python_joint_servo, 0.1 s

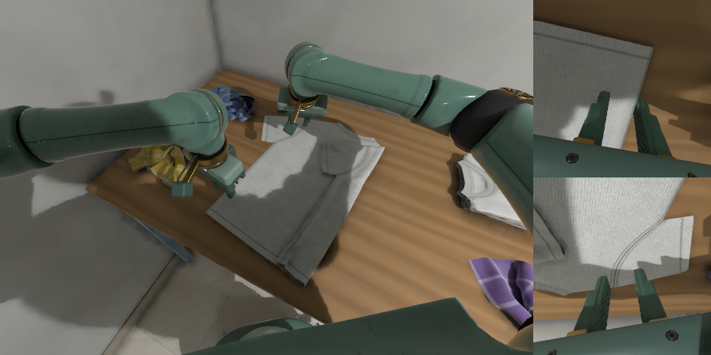R joints 86 32 -79 91 87 -105 109, 621 -182 878, 38 -13 -91, 32 95 0, 28. L joints 93 22 -93 107 110 -101 70, 449 36 860, 4 -4 -100, 73 68 0, 28. Torso joints 255. Base. Head -10 55. Camera 173 -13 1278, 57 -10 -82, -17 -98 0
right.servo_j([1.498, 0.554, -1.386, 1.583, 1.511, -1.832, 1.908])
right.gripper.move(0.028)
left.servo_j([1.631, 0.376, -1.622, 1.860, 1.926, -1.766, 1.225])
left.gripper.move(0.028)
torso.move(0.255)
base.move(0.000, 0.000, 0.000)
head.move(-0.174, 0.959)

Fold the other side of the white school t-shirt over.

right.servo_j([1.495, 0.443, -1.370, 1.403, 1.432, -1.754, 1.782])
left.servo_j([1.611, 0.414, -1.633, 1.899, 1.899, -1.754, 1.224])
